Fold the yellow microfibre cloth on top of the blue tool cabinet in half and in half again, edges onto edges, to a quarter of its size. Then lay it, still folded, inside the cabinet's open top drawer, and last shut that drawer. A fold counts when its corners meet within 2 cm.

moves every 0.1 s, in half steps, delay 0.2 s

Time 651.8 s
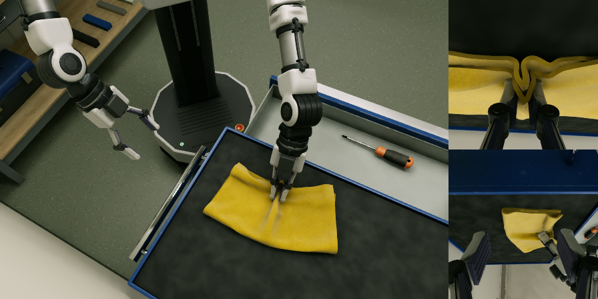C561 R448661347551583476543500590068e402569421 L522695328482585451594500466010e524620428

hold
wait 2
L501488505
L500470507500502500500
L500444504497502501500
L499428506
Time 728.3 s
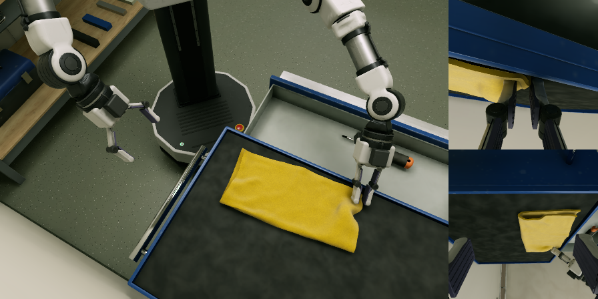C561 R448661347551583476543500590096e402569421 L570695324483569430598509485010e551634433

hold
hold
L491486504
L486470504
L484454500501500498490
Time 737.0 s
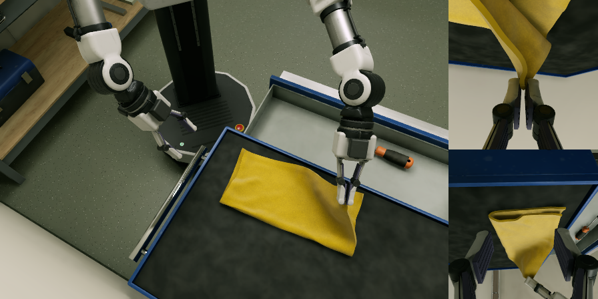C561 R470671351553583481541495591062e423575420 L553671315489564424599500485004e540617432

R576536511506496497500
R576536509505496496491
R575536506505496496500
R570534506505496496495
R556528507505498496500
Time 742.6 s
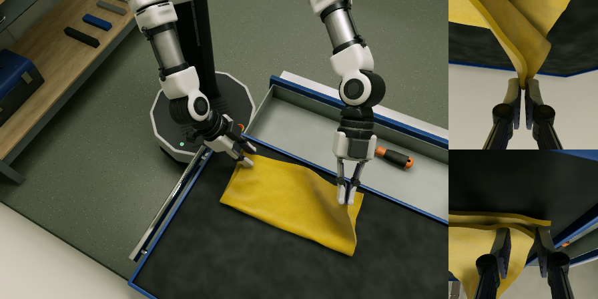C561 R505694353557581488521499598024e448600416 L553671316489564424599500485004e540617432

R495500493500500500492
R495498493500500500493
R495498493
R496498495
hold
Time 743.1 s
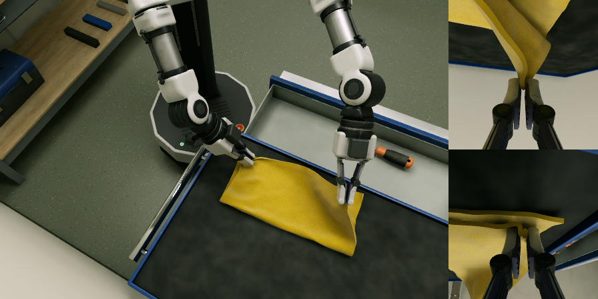C561 R505694351557581489521499598006e447601414 L553671316489564424599500485004e540617432

hold
hold
R495488501501502498500
R489476499504502498500 L500496504
R484462496505504499500 L501496503497500501500
R481458494505504499500 L501496503
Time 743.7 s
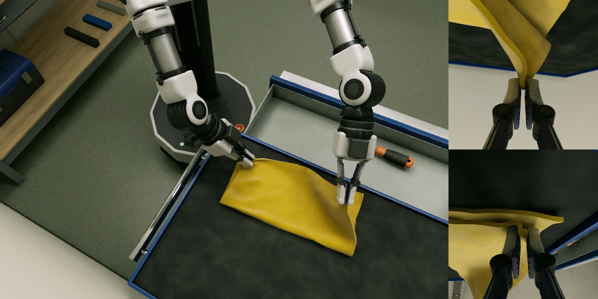C561 R504693350558581489522498598006e446601414 L553671315489564424599500485004e540617432

R478454490504506500500 L501494503496500500500
R476456489503506502500 L502492501496500500500
R476454486501508503500 L500492500496500500500
R476456486501508503500 L500492500496500500500
R476458486500508504500 L502492501493500500500
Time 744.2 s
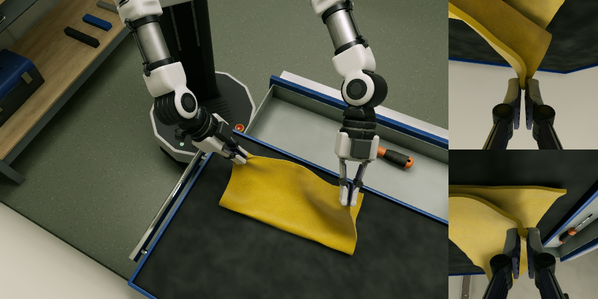C561 R500683347557581489526495596006e442596414 L554670314488562423599500485004e540617432

R475458483499508506500 L502492501493500500500
R475460483496510507500 L502492501493500500500
R475460483496510507500 L503490499493500500500
R479468488497508505500 L502492501495500501500
R486476492497506505500 L501494503495500501500
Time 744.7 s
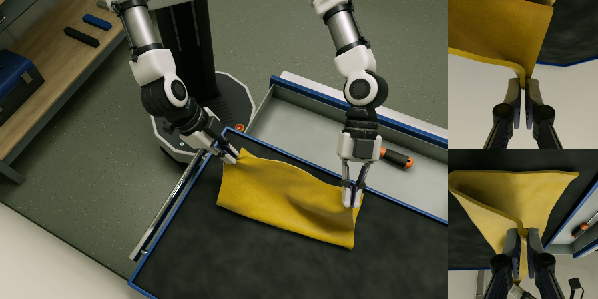C561 R494673342552584484534497594006e439590416 L555668313488558420599500485004e541618432

R493490496
hold
R498500503500500500490
hold
hold
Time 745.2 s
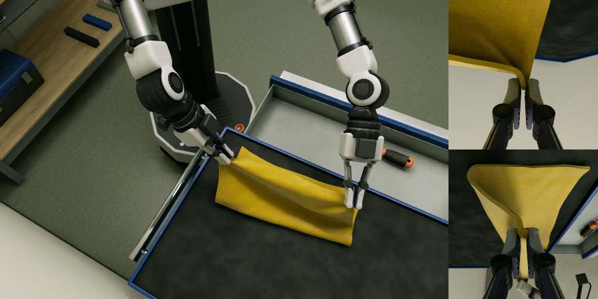C561 R492669340549585481537500593006e438587417 L556668312487556418599500485004e541619432

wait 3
L496498507
L495498509
hold
hold
L496498507
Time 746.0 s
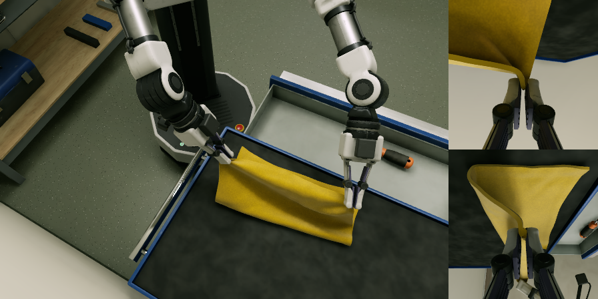C561 R492669340549585481537500593004e438587417 L556668312487556418599500485004e541619432

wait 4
R494488494498502499500 L495488504498498499500
R490480485 L496480500495498497500
R486470476500504500500 L491468495491498495500
R484466472500504500500 L491464492489498496500
R482462467500504500500 L489458491489496496500
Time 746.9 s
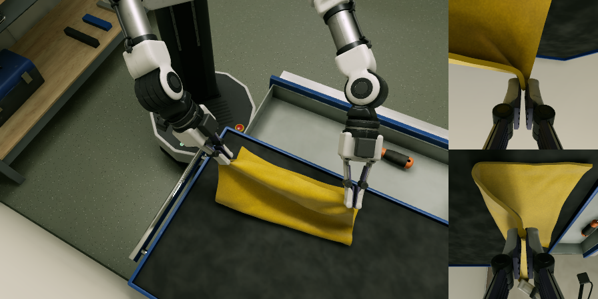C561 R491667339549585480537500593004e437587417 L555666312488555417599499486004e541618432

R481464464498504499500 L489458491489496496500
R481468464 L486458492486498497500
R481472464 L483462490485498498500
R478482462 L483470490484498500500
R479496460 L482484492487500499500
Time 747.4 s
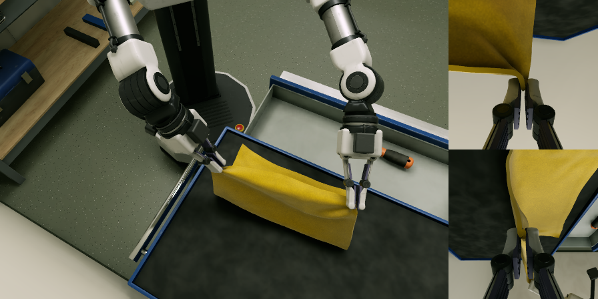C561 R487659330549585479540500592004e433589413 L553657308492547412599495488004e538616432

R482518467 L484508496493500500500
R486534476 L488528500496502502500
R493544489 L494542503499502502500
R498544496 L498548508502500501500
R499536502 L499538511
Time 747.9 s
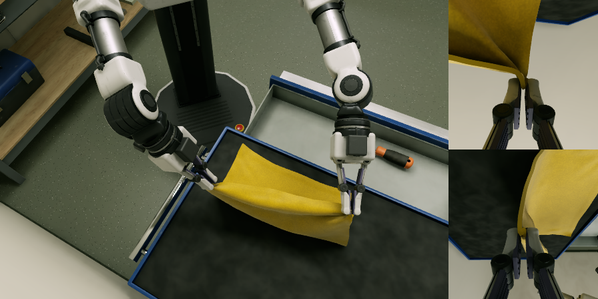C561 R483661321549585479540500592004e429599406 L550656304492540409599494489004e536618431

R499522506 L498526512
R499510506 L496512511501500498500
hold
hold
hold
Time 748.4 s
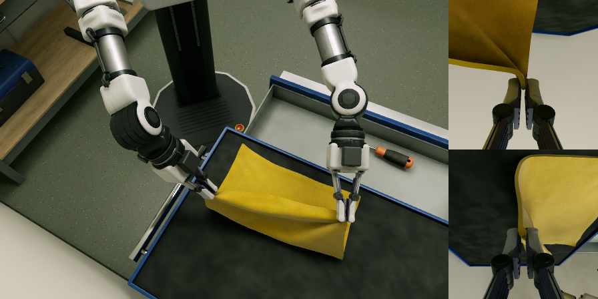C561 R483669320549584478540500592004e429602404 L550664304492541409599495489004e537624430

hold
hold
L500498512
R499498506 L499498513
L499498513
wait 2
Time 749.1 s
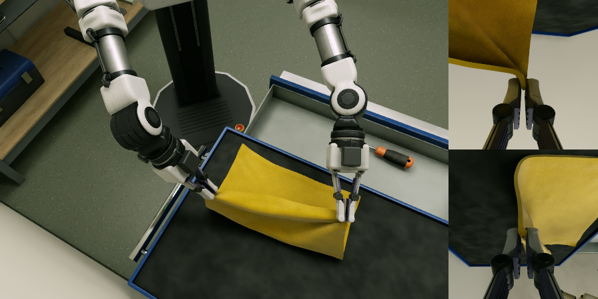C561 R483669320549584479540500592004e429602404 L550664304492541409599495489004e537624430

hold
hold
R505496515 L499504511500500500500
R513494526 L500510512
R519494539501500503500 L505518515502502501500
R523496545 L509520517
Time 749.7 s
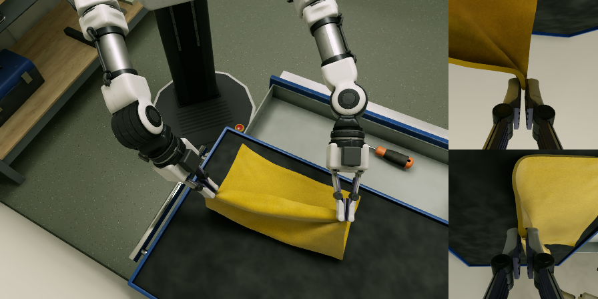C561 R484669321549584479540500592004e430602405 L550665304492541409599495489004e537623430

R525502549503500499500 L514522520507500500500
R526508547504498498500 L517520523512500500500
R524510546505496499500 L519516527513500498500
R524512546 L519518527513500498500
R523516545504496498500 L521520528513500498500
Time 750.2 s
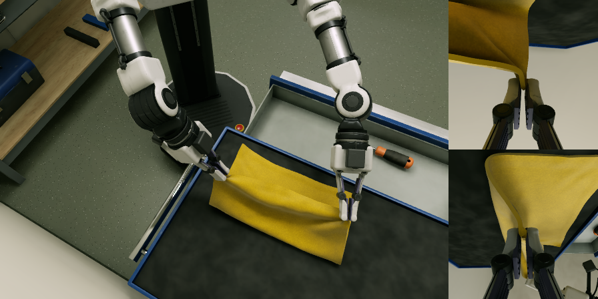C561 R490670331549585480539499592004e434594411 L553670307491546412599496488004e539626430

R521520544502494497500 L520522530512500500500
R520528541502492497500 L520524530511500501500
R518530538502492497500 L520528530511502501500
R517534535503490495500 L520534530511502501500
R516536532501490494500 L518536529508502502500
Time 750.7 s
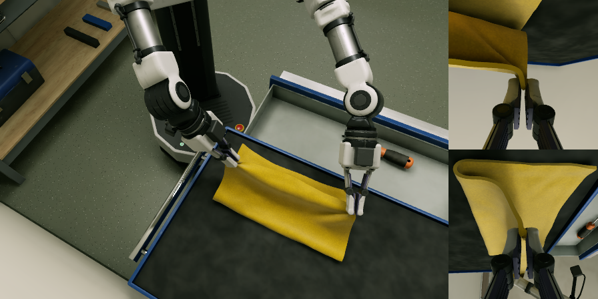C561 R496675341551584484535496594004e439592415 L559676312491555417599497487004e542625431

R514540529500490493500 L515538527508502502500
R511540525499492495500 L512536523506502501500
R507534520499492495500 L507530520506502501500
R504522514 L503520515
R499512509499496497500 L500508512
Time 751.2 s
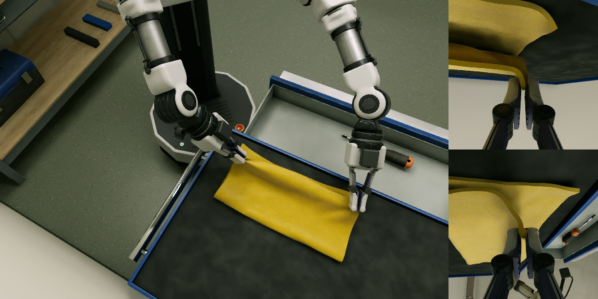C561 R500685348556582488528495596004e443595415 L564686317488560421599500485004e546628432

R497502505
hold
hold
hold
hold
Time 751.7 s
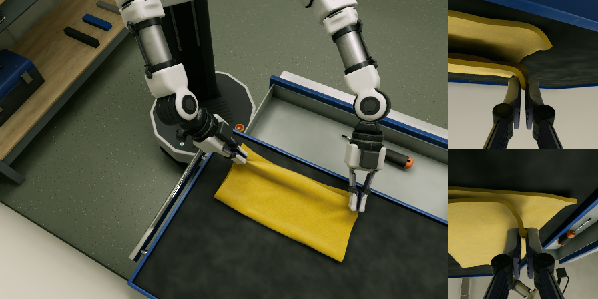C561 R500687349558581489525495597004e443596414 L564688317488561422599500485004e547629432

hold
R496498502 L495496504
hold
L495498504
hold
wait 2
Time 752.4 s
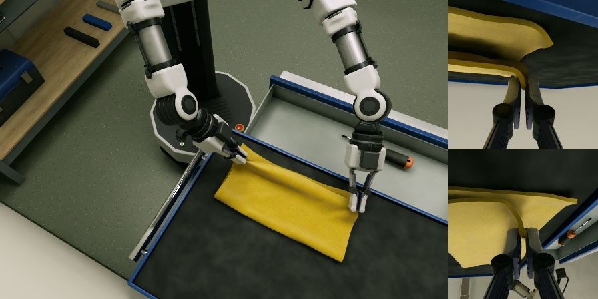C561 R500687349558581489525495597004e443596414 L564688317488561422599500485004e547630432

R500502504 L498500508501500498500
R500506507 L499504511503500499500
R501510510501498498500 L500508512
R502512513 L504510514503500499500
R503514515 L503512515504500498500
R503514515500498500500 L503512515504498498500
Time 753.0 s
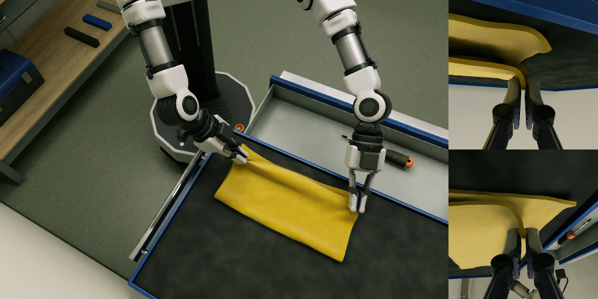C561 R501688349558581489525495597004e443597414 L564689317488562423599500485004e547631432

R500512512 L502508513
R499508509500498500500 L500504512
hold
hold
hold
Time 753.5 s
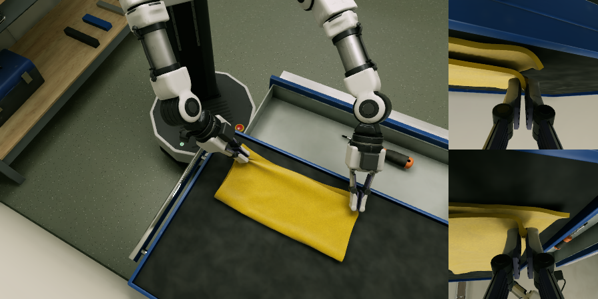C561 R502692352558581490524495597004e445598414 L566692319489564424599500486004e547631432

R498502503 L497500505
R498504503500500500510 L497504505500500500510
R499504506 L500506507
R499500511500500500515 L506500506500500500522
R501498514 L508498507
